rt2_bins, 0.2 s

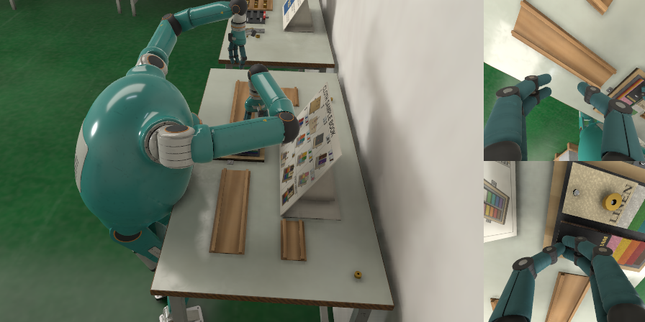R 420 77 910, -1 1 -100, -99 12 1, 0, tips 0 -7 144, 12 5 146, -12 4 146. L 449 380 1043, 0 0 -100, 13 -99 0, 40, tips 0 29 145, 12 -28 146, -12 -28 146. Base. Camera -58 -1113 1813, 26 72 -64, 94 -33 1

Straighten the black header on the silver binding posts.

0 127 127 129 128 128 156 255 128 129 127 128 127 127 128 127 128 128 128 128 128 128 128 175 128 128 128 128 128 128 128 128 128 128 128 128
